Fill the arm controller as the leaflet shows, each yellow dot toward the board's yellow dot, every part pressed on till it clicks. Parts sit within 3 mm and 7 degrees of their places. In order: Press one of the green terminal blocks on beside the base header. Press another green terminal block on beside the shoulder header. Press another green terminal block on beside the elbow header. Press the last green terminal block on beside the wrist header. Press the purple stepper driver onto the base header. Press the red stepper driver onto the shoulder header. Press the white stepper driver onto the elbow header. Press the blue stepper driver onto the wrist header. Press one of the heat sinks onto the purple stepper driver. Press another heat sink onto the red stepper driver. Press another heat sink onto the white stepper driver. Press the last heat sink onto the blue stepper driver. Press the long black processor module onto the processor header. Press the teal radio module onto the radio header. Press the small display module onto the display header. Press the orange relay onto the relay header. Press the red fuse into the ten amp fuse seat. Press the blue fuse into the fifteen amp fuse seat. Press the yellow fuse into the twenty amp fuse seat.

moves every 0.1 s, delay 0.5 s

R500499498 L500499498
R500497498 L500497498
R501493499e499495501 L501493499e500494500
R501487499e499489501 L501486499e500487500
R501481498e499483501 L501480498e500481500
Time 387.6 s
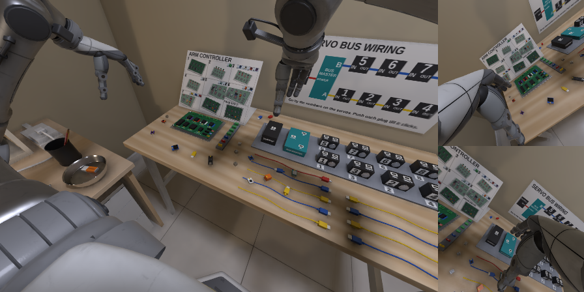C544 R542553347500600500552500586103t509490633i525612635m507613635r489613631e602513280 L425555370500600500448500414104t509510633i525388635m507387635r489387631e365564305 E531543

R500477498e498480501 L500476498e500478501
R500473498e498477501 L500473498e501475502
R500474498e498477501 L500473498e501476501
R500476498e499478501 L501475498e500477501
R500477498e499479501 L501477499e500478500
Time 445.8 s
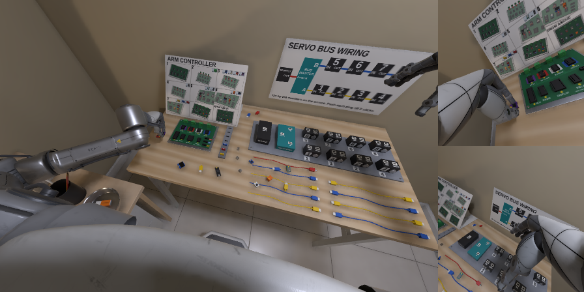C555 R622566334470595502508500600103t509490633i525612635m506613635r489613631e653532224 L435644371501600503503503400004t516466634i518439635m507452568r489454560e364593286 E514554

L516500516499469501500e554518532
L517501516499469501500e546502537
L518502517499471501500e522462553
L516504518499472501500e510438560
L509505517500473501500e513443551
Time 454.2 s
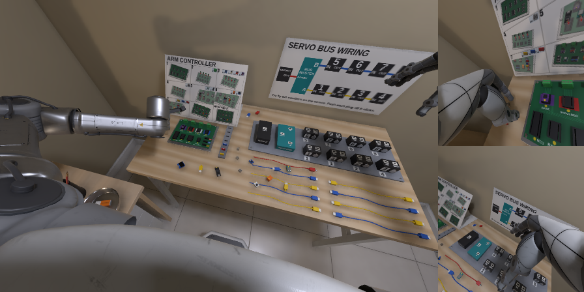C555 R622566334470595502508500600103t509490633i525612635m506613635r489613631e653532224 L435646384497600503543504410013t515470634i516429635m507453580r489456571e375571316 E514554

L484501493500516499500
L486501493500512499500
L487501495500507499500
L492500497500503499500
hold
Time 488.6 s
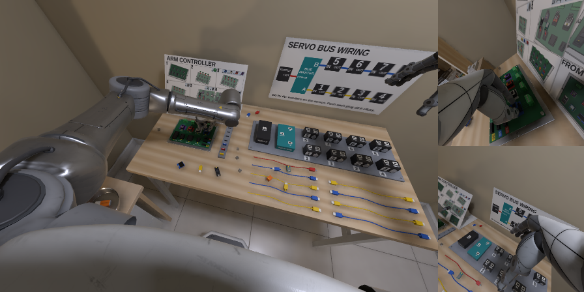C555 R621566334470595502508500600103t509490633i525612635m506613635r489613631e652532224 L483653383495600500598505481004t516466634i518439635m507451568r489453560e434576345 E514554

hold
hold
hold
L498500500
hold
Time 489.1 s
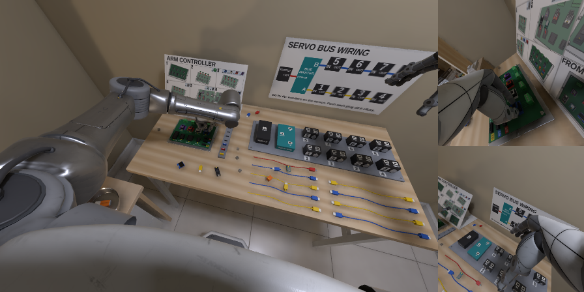C555 R621566334470595502508500600103t509490633i525612635m506613635r489613631e652532224 L483654383495600500598505481004t516466634i518439635m507451568r489453560e434577344 E514554

L498501500
L499501500
L499501500
L500501500
L500501499
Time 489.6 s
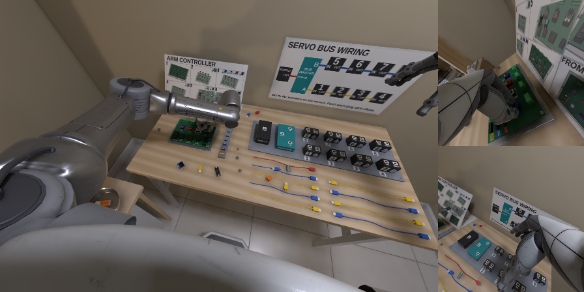C555 R621566334470595502508500600103t509490633i525612635m506613635r489613631e652532224 L483654383495600500598505480004t516466634i518439635m507451568r489453560e434577344 E514554

L499501498
hold
hold
hold
L498501499
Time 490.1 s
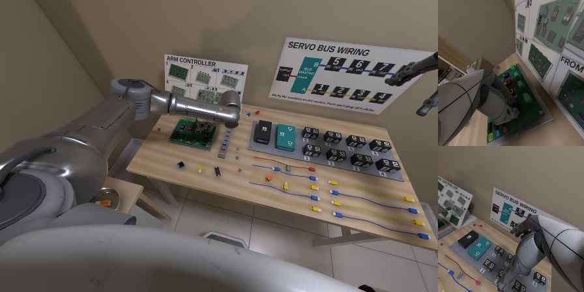C555 R621566334470595502508500600103t509490633i525612635m506613635r489613631e652532224 L483655383495600500598505481004t516466634i518439635m507451568r489453560e434577344 E514554

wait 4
L499499499t501494498i501506498
Lt500499500i500501500
Lt500501500i500499500
hold
L499500499t500501500i500499500
Li500499500
L498498500t499504500i499496500
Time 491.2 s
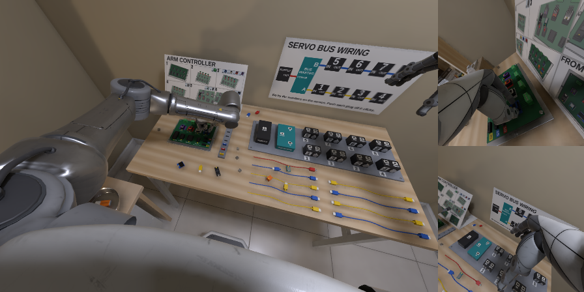C555 R621566334470595502508500600103t509490633i525612635m506613635r489613631e652532224 L483655383495600500598505480005t516466634i518439635m507451568r489453560e434577344 E514554

L499496500i499496499
L500493499i499496500m500500501r500501501
L501492498t501496500i500502500m499502512r500503511
L500493498t501493500r500503511
Lt501493500i500505500
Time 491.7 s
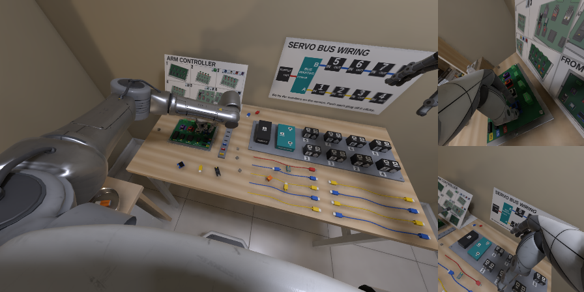C555 R621566334470595502508500600103t509490633i525612635m506613635r489613631e652532224 L483655383495600500598505481008t515468634i518437636m507451568r489453560e434577344 E514554

Lt501494500i500505500
L500500499t501495500i501505500
L500501499t501495500i501505500
L499503499t501495500i501505500
L498504499t501495500
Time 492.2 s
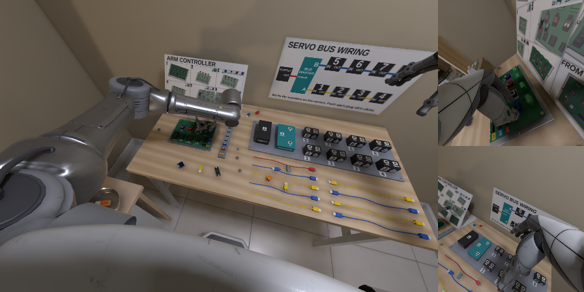C555 R621566334470595502508500600103t509490633i525612635m506613635r489613631e652532224 L484652383495600500598505481007t516468635i517436635m507453578r489456569e434576345 E514554

L498503499t501495500
L498503498t500496499i500505499
L498503498t501492497i501509497m500500498r500500498
Lt501491497i501510497m500500496r500500497
Lt501489497i502512496r500500497
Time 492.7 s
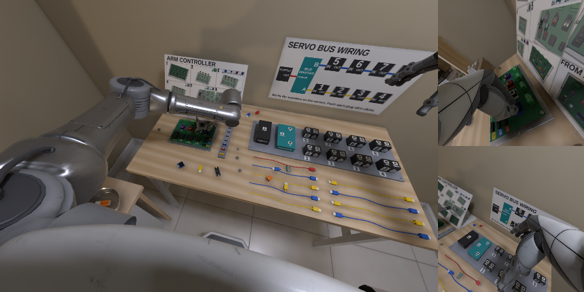C555 R621566334470595502508500600103t509490633i525612635m506613635r489613631e652532224 L484653382495600500598505481000t517459635i518443636m506453580r489456571e434577344 E514554

Lt501488496m500500497r500500497
Lt501493498i501505498m500500497r500500497
L498502499t501494498i501504499
L498494499t500498499i500499500m501500500r500499500
L497485500t499505499i498489501m500500504r500500503
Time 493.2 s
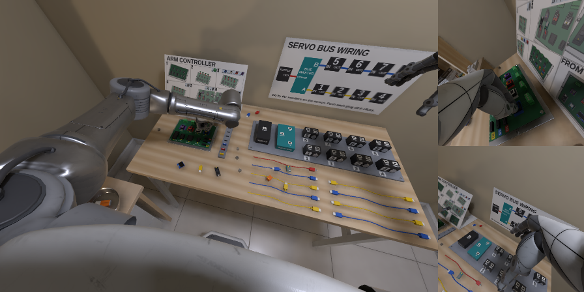C555 R621566334470595502508500600103t509490633i525612635m506613635r489613631e652532224 L484653383495600500598505481000t517457634i518445636m506453578r489456570e434577345 E514554

L489479501500503500500t498510499i497482501m500500506r500500505
L480479502500507500500i498485500
L469485502500512500500t499507500i499493498e467483498
L463491503500516499500i500498499m500500501r500500501e460482495
L461497502500518499500e458484492
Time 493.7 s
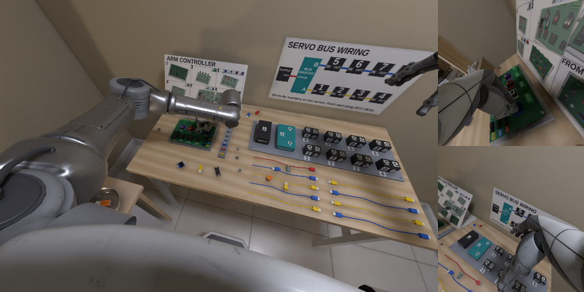C555 R621566334470595502508500600103t509490633i525612635m506613635r489613631e652532224 L484653382495600500598505481000t517458635i518445635m507453574r489456566e434577345 E514554

L463500501500519500500
L465502501500519500500
L466502501500519500500
L467502502500519500500
L467502502500519499500
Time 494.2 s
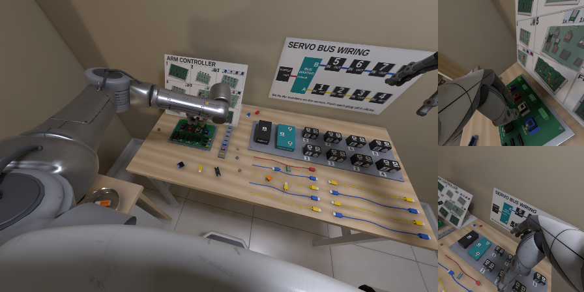C555 R621566334470595502508500600103t509490633i525612635m506613635r489613631e652532224 L473644384496600501594504465010t515468634i516431635m507453580r489456571e420569344 E514554

L466503502500519499500e465486481
L466502502500519499500
L466502502500519499500
L465502502500519499500
L463502503501519499500
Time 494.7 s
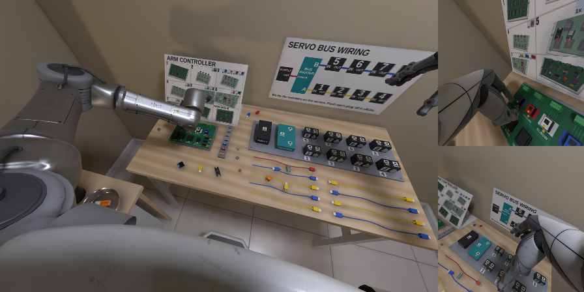C555 R621566334470595502508500600103t509490633i525612635m506613635r489613631e652532224 L456645385496600502577504436011t515469634i517431635m507453580r489456571e400563337 E514554

L463502503501518499500e473485476
L462503502500516499500
L465502502500513499500
L471501501501509499500
L479501501501505499500
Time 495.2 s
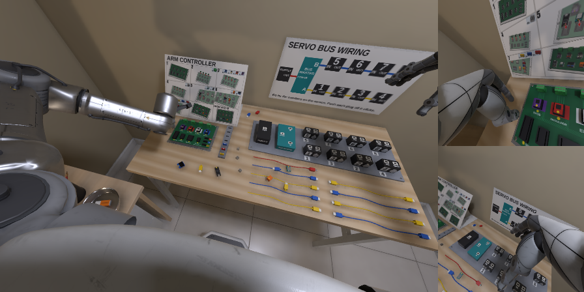C555 R622566334470595502508500600103t509490633i525612635m506613635r489613631e653532224 L439647387497600502551503414011t515469634i517431635m507453580r489456571e382556326 E514554

L489500500500502499500
hold
hold
L500500500
hold
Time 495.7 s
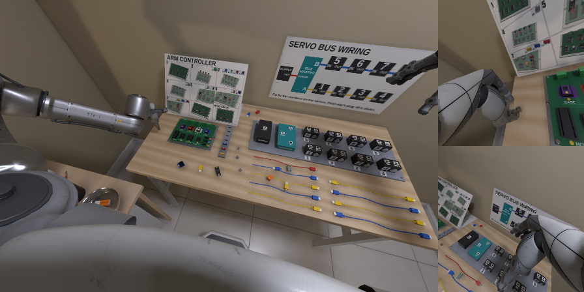C555 R622565334470595502508500600103t509490633i525612635m506613635r489613631e653532224 L422647388498600503527503404011t515469634i517431635m507453580r489456571e370549315 E514554

hold
hold
hold
hold
L501499499
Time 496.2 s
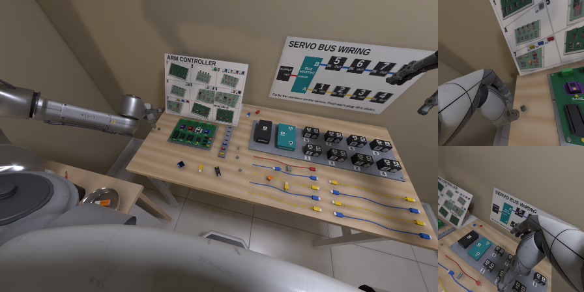C555 R622565334470595502508500600103t509490633i525612635m506613635r489613631e653532224 L419648389499600503525503403011t515469634i517431635m507453580r489456571e369548313 E514554

hold
L501499499
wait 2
L500500499
L501506500500501500500
L502513501
L503518502501501500500
L503519502501501500500
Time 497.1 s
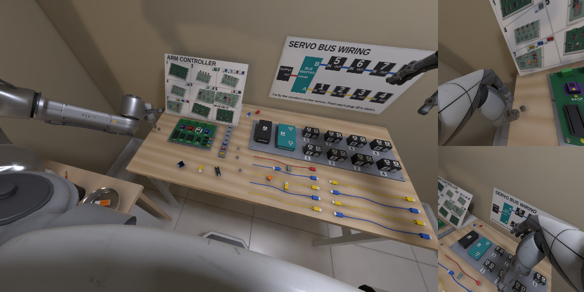C555 R622565334470595502508500600103t509490633i525612635m506613635r489613631e653532224 L419648389499600503525503403011t515469634i517431635m507453580r489456571e369549313 E514554

L502517500
L500513500t500499500i500502500
L499508499t501496500i501505500
L499504499
Li500505500
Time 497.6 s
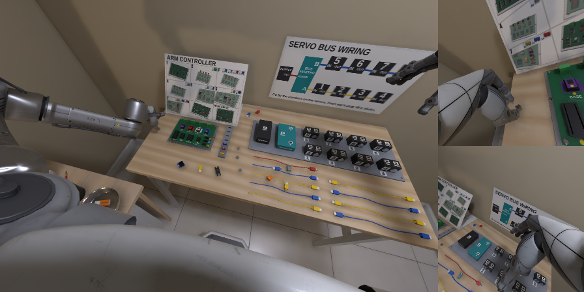C555 R622565334470595502508500600103t509490633i525612635m506613635r489613631e653532224 L421654390499600503524504403011t515469634i517431635m507453580r489456571e370552315 E514554

L499501499t501496500i500505500
L499500500t501496500i500505500
Lt501495500i501505500
Lt500499500
Lt501493498i501506498m500500499r500500499
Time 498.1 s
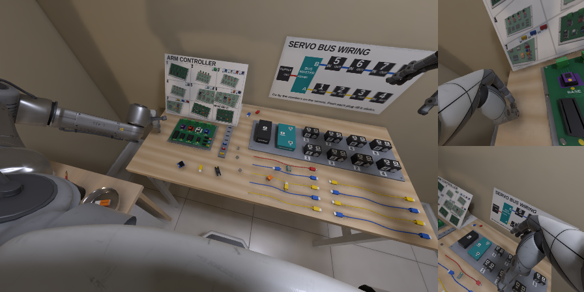C555 R622565334470595502508500600103t509490633i525612635m506613635r489613631e653532225 L421658390499600504523504403007t516467634i517436636m507453580r489456571e372557316 E514554

Lt501488496i501511495m500500496r500500497
Lt502484495i502513494
L500498499t501485495m500500497r500500497
L500490499t501485496i502514495m500500497r500500497
L501480499500501500500t501485496m500500497r500500497
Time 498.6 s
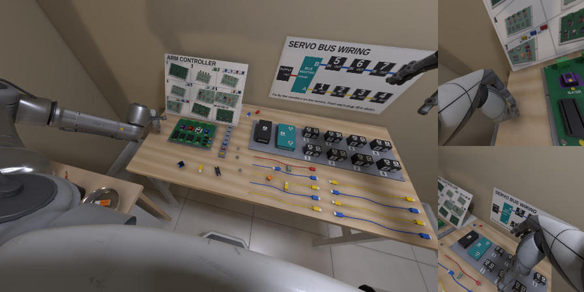C555 R622565334470595502508500600103t509490633i525612635m506613635r489613631e653532224 L421658390499600503523504403003t516466635i518440636m507453580r489456571e372556316 E514554

L505470499500504500500t501486496m500500497r500500497
L512466499500508501500t501486495m500500497r500499497
L526471501500512501500t501486495m500500497r500499497
L541482503500516500500t501486495m500500497r500499497e511494514
L550492504499519500500t501486496m500500497e517501520
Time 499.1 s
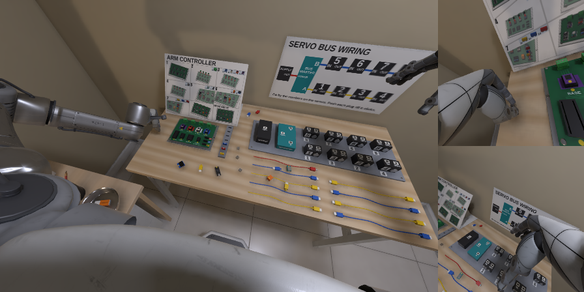C555 R622565334470595502508500600103t509490633i525612635m506613635r489613631e653532224 L421656390499600503523504403001t516464634i517441635m507453575r489456566e371556315 E514554

L551497503499520500500t501486496m500499497r500499498e519504521
L545504502500517500500t501486496e518509518
L538508502500513499500t501485496r500499499e518511517
L524514501500509499500t501485496e515515513
L511515501500505499500t501485496e510514508
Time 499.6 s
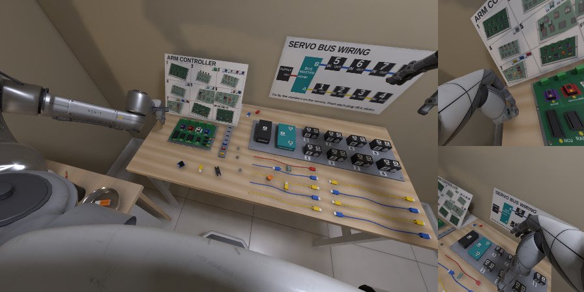C555 R622565334470595502508500600103t509490633i525612635m506613635r489613631e653532224 L434644391499600504504504400001t516464634i517441636m507452570r489455562e372549316 E514554

L502512500t501485495e505509504
Lt501485495e502504502
Lt501486495
Lt501486495
Lt501486495
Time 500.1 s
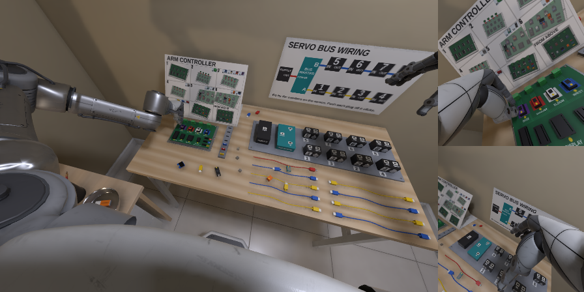C555 R621566334470595502508500600103t509490633i525612635m506613635r489613631e652533224 L452649392499600503479503402002t516464634i517441636m507451568r489454560e380554325 E514554

Lt501486496
Lt501486496
Lt501486496
Lt501485496
Lt501485495
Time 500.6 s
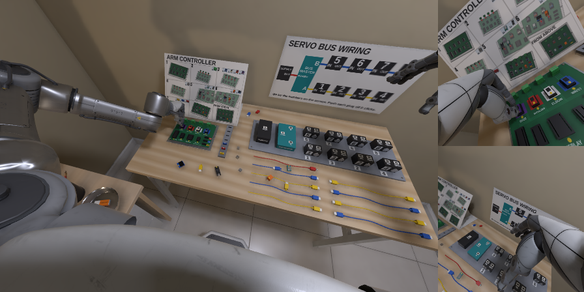C555 R622564334470595502508500600103t509490633i525612635m506613635r489613631e653532224 L453649392500600503479503402001t516464634i517441636m507451568r489454560e381554325 E514554

Lt501485495
Lt501486495
L499499499t501486495
Lt501486496
Lt501486496
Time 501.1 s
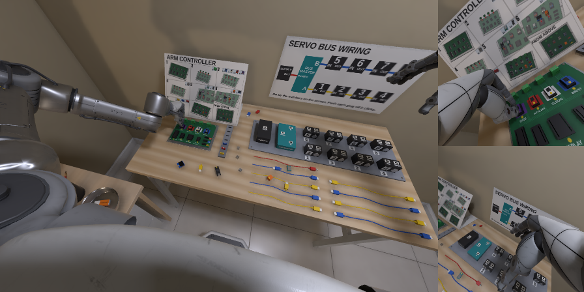C555 R622564334470595502508500600103t509490633i525612635m506613635r489613631e653532224 L453649392500600503479503402002t516464634i517441636m507451568r489454560e381554325 E514554

Lt501486496
Lt501485496
Lt501485496
L500499500501500500500t501485495
L502498501502499500500t501485495
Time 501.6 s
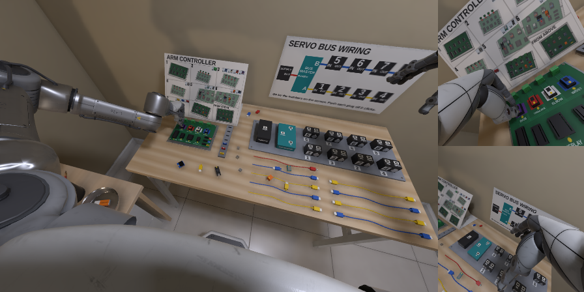C555 R622564334470595502508500600103t509490633i525612635m506613635r489613631e653532224 L453649392500600503479503402002t516464634i517441636m507451568r489454560e381554325 E514554

L503499501502499500500t501486495
L502502500t501486495
L500504500t501486495
L499504499t501486496
L499502499t501486496
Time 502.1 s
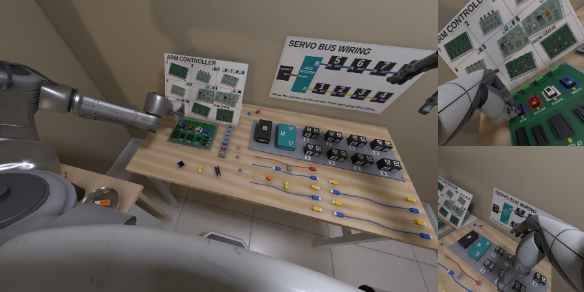C555 R622564334470595502508500600103t509490633i525612635m506613635r489613631e653532224 L453649392500600504479504402001t516464634i517441636m507451568r489454560e381554325 E514554

L499502499t501486496
Lt501485496
L500502499t501485496
Lt501485496
Lt501485495
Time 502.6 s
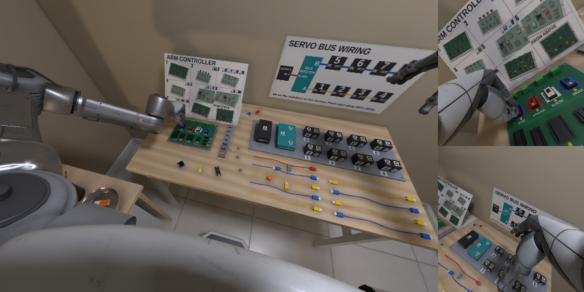C555 R622564334470595502508500600103t509490633i525612635m506613635r489613631e653532224 L453651393500600505480505402002t516464634i517441636m507451568r489454560e381556326 E514554

Lt501485495
Lt501485495
Lt501485495i502513495
L500499500t500492498i501506498
L500500500t500499500i500499500
Lt500501500
Li500499500
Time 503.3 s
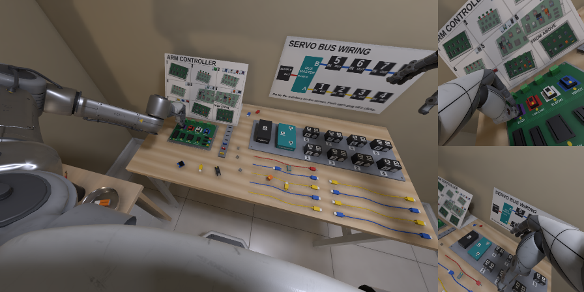C555 R622564334470595502508500600103t509490633i525612635m506613635r489613631e653532225 L453651393500600505480505402002t516465634i518442635m507452568r489454560e382557326 E514554

Li500499500
Lt500500499i500498500
L500494499t500502500i500496500
L501486499t499505500i498491500m500500502r500501504
L508480495m500500505r500501506
L521480488t500502500i499494500m500501504r500501506
L534485482t500499500m500501507r500501506
L543492478500500500500t501497500m500500505r500501505e520505516
